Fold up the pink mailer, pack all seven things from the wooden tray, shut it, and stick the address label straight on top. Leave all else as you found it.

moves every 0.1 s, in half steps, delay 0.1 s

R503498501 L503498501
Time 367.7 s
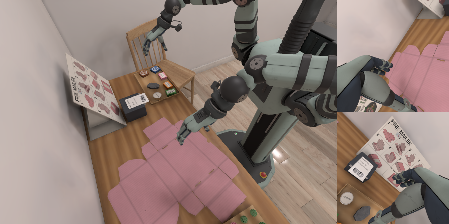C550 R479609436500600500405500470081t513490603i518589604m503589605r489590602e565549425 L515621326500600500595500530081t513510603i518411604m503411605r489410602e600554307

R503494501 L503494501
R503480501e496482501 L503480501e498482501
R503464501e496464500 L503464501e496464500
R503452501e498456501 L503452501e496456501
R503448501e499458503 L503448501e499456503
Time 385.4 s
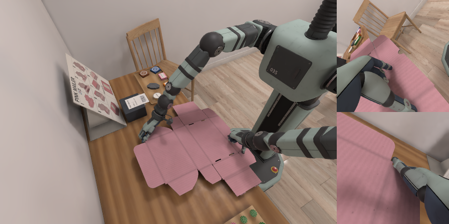C550 R473676356512594467402505479000t554581567i520568588m504571593r488566589e538583403 L569681350500600500546501411058t513509604i513412604m505463563r492466556e604577292

R510490505 L496470495492500512500
L493454488487500522500
L491460478485500527500
L489476468484500530500i499501500
L488492459484500530500
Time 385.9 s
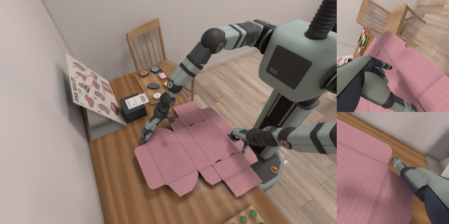C550 R474675356512594467402505478000t554581567i520568588m504571593r488566589e538581403 L566673344480597489546500411058t513508604i513413605m505463563r492466556e611571289

L485500456484500530500
L487506456484500530500
L488506458485500532500e540540469
L485504456483500533500e540546471
L485508456483500528500
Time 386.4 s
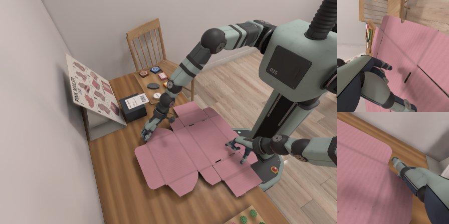C550 R474675356512594467402505478000t554581567i520568588m504571593r488566589e538581403 L561673332453585476546501411057t513508604i512413604m505463563r492466556e622579282

L489516466487500522500
L492526480491500516500
L496532491
L499530498
Li501500500
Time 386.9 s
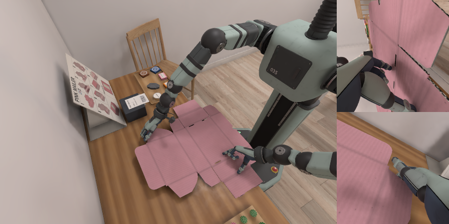C550 R474675356512594467402505478000t554581567i519568588m504571593r488566589e538581403 L559679326442576471546501411058t509509603i510413604m505463563r492466556e624589279

L501514497
Lt505500501i504499501
Lt506500501i505499501
Lt507500501
Lt508500500i506499500
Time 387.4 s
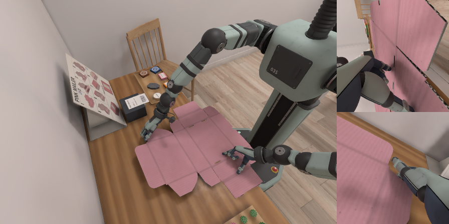C550 R474675356512594467402505478000t554581567i519568588m504571593r488566589e538581403 L559679326442576470546501411058t509509603i510413604m505463563r492466556e624589279

R497498499 Lt508500500
Lt509500500i506500500
Lt509499501i506500501
Lt510499501i507500501
Lt510499500
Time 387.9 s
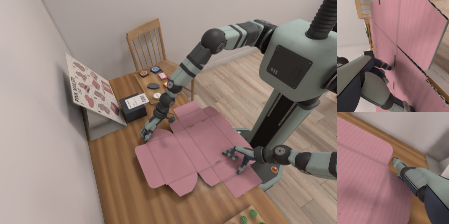C550 R474675356512594467402505478000t554581567i519567588m504571593r488566589e538582403 L558679326442576470546501411058t510509603i512413604m505463563r492466556e624589279

Lt510499500i506501500
R506494504501500497500 Lt510498500i506500500
R514488509502500495500 Lt511497500i506500500
R517474510502500495500 Lt512496501
R514460507 Lt511496501
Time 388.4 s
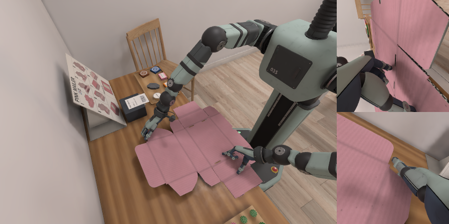C550 R476672358515594468403508479000t554581567i520568588m504571593r488566589e539578403 L558678326442576470546501411058t511509603i513414605m505463563r492466556e624589279

R513448506495500498500
R516442507490500497500 Lt511496501
R518440512488498496500 Li505499500
R522440517485494495500
R524444518484494493500i499499499 Lt509496500
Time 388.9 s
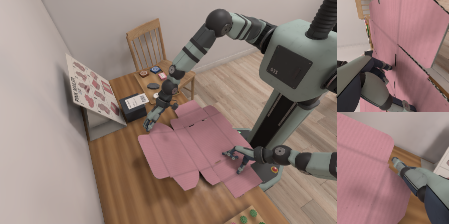C550 R481658360518590461403509476000t554581567i519568588m504571593r488566589e541564408 L558678326441576471546501411058t512509603i513413605m505463563r492466556e624589279

R524448516484494493500 Lt508496500
R516464509490496495500i500498499 Lt507496500
R506484504495498498500
Re500502496 Lt502496501
R500500500 Lt504497501
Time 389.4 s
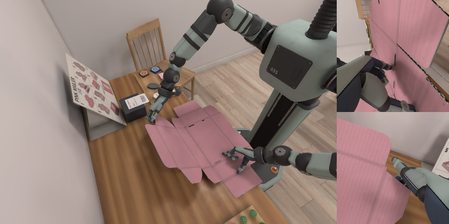C550 R484650362522586454404510473000t554581567i519567588m504571593r488566589e542558413 L558679326442576471546502411057t512508602i513412604m505463563r492466556e624589279

hold
Lt501497501i505501501
Lt504497501
Lt503497501
Lt505497500
Lt506497500i506502501
R509490507499496496500 Lt504497501
R523474515492490490500i501499500 Lt506497501i506503502
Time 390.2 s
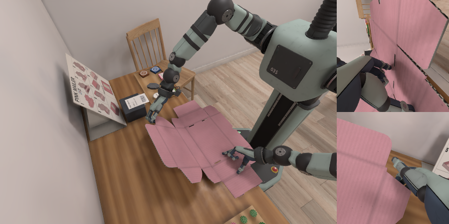C550 R485650362523586454405511472000t554581567i519567588m504571593r488566589e542558414 L558679326442576471546502411057t511507602i512411604m505463563r492466556e624589279

R535462523490488485500 Lt505497501i506504502
R543460526491488482500 Lt504497501
R555456530495486476500 Lt506498501i506504502
R565456534499486470500i500499500 Lt505497501i506504502
R572460540503488469500 Lt504497501
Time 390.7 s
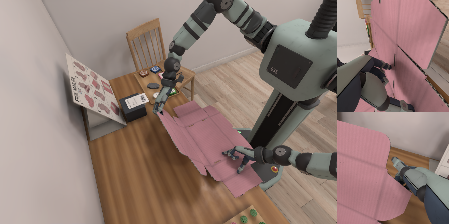C550 R499638369545576453413527460000t554581567i520567588m504571593r488566589e544549425 L558679326442576471546502411057t511507603i513412604m505463563r492466556e624589279

R575470543509492468500 Lt506497501
R579484546514494469500 Lt505497500i506505502
R584498549516498470500i499500500r501499499 Lt506497500
R583512547513500473500i500501500 Lt502497500
R582526545513500478500i500501500 Lt505497501
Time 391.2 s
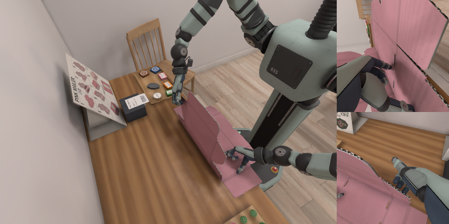C550 R521635381566565462425554461000t554581567i519567588m504571593r489566589e551541431 L558679326441576471546502411057t510507602i513411604m505463563r492466556e624589279

R575542543509498486500 Lt504498501i505507503
R569556539 Lt506498501
R558556533499500498500e489514487 Lt505498501i505507503
R546548525498500501500 Lt502497501i505507503
R528532517499500503500r499500501 Lt505497501
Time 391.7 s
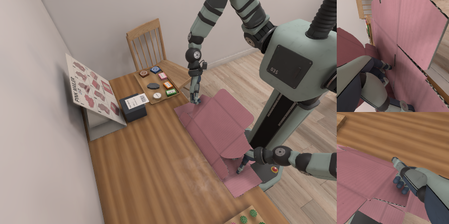C550 R539647391570562464429559462000t554581567i520568588m504571593r489565588e550542429 L558679326441576472546503411057t510508603i513412604m505463563r492466556e624590279

Lt506497501
R488488496
R463464487501500497500 Lt504497501
R438448475 Lt506497501i505507503
R425446463499500503500r500501501 Lt505497501
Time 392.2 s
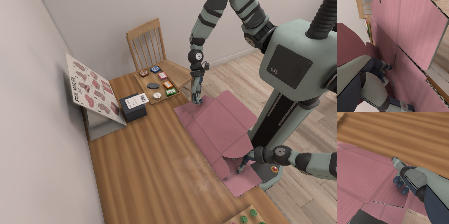C550 R535644390570561464429560462000t554581567i520568588m504571593r489565589e551541430 L558679326441576472546502411057t510508603i513413604m505463563r492466556e624589279

R418450455494500511500 Lt502496501
R417460453490500519500 Lt506497501
R413478453486500525500 Lt505497501
R413500453483500528500r500500499 Lt503496501
R410516467482502531500 Li505508503
